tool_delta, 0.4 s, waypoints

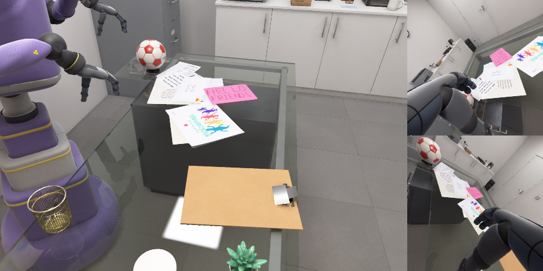R -325 454 848, 0 100 0, 85 0 52, 83, tips 17 -11 104, 26 92 107, 7 92 107. L -364 367 1217, 0 100 0, -85 0 -52, 83, tips 17 11 104, 26 -92 107, 7 -92 107. Camera 656, 0 59 81, 100 0 0

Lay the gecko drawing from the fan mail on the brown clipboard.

R497515496500500500482t500511501i500488500m500488500 L498501500
